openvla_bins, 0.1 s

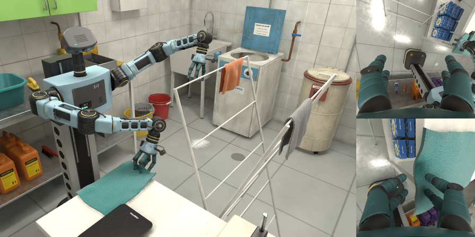R -167 234 1320, -33 94 7, -53 -13 -84, 35, tips 18 -25 131, 19 26 131, -19 26 131, -19 -25 131. L 98 -225 1566, -20 96 20, -39 11 -91, 112, tips 19 66 131, 19 -66 131, -19 -66 131, -19 66 131. Camera 1701, 2 -88 -48

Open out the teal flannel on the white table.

128 128 128 128 128 128 64 128 132 128 128 126 129 128 126 129 128 132 128 128 128 128 128 128 128 255 128 128 128 128 128 128 128 128 128 128 128 128
